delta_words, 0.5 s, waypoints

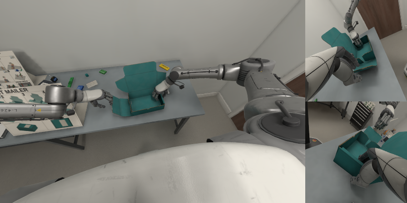R 60 651 441, 0 100 0, -94 0 -34, 29, tips 15 28 134, 24 74 135, 6 73 135, -11 73 131. L -278 546 320, 13 99 8, -84 15 -51, 28, tips 15 -29 134, 25 -73 135, 6 -73 135, -11 -74 132. Base. Head -13 58. Camera 680, 0 85 53, 100 0 0

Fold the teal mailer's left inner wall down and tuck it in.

R right 0 tipaway 0 close 1t500500500i500499500m501500501r500500500 L left 39 down 6 near 3 tipnear 1 cw 7 open 1t500501500i500500500m500500500r500500500 B500500500
